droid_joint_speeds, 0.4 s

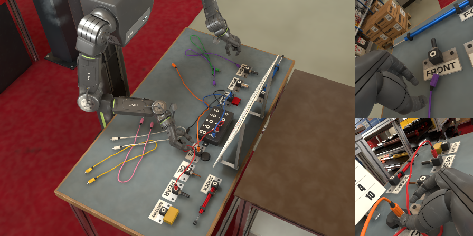R joints -10 19 -22 101 -55 -54 159, 491 -254 53, 90 17 -41, 17 -99 -4, 11, tips 13 22 104, 13 56 105, 5 36 62, -8 34 55, -18 33 50. L joints 38 68 -74 117 19 -66 90, 446 314 72, 0 0 -100, -92 -40 0, 11, tips 13 -23 104, 13 -56 106, 6 -36 62, -8 -34 55, -18 -33 50. Torso joints 764. Base. Camera 902 -1080 1381, -31 54 -78, 89 46 -3

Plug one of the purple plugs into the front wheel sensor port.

[0.00, 0.00, 0.00, 0.00, 0.00, 0.00, 0.00, 0.85, 0.000, 0.000, 0.000, 0.000, 0.000, 0.000, 0.000, 0.000, 0.000, 0.000, 0.000, 0.000, 0.000, 0.000, 0.000, 0.11, -0.31, -0.02, -0.24, 0.08, -0.51, 0.49, 0.87, 0.000, 0.000, 0.000, 0.000, 0.000, 0.000, 0.000, 0.000, 0.000, 0.000, 0.000, 0.000, 0.000, 0.000, 0.000, 0.000, 0.000, 0.000, 0.000]
